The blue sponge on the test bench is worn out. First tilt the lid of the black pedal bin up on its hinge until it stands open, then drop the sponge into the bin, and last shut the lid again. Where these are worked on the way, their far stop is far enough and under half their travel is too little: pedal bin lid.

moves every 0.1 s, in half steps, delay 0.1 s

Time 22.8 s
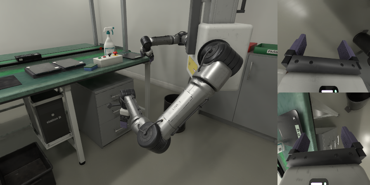C525 R508587615506579560571539441094e590549615 L475645461492599513524489597094e510608384

B546548574
B545543570
B543537564
B540530556
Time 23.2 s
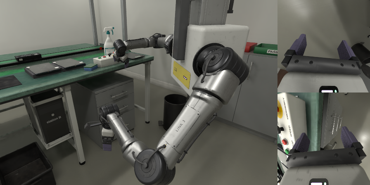C525 R457587576494579560582539457094e537549592 L457645418489599511503489599094e509608350

B534523547
B527517537
B519511527
B511506515
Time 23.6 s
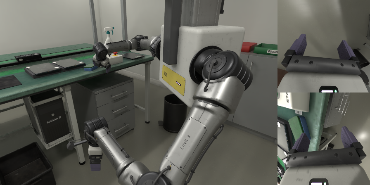C525 R429587549486580559586539468094e503549574 L449645392488599510490489599094e510608330

hold
hold
hold
hold
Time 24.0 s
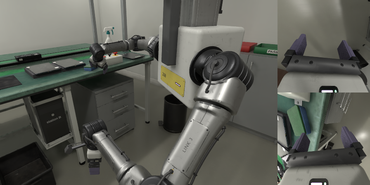C525 R427587547485579559587539470094e498549570 L450645391488599510489489599094e510608327

hold
hold
hold
hold
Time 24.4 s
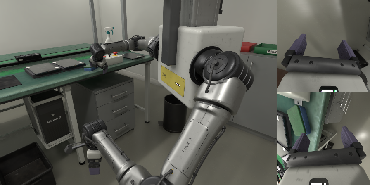C525 R426587546485580559587539470094e498549570 L449645390488599509489489599094e510608326

R494492520497498505500
R483482538495496505500
R468470552494496493500
R456460554497498476500
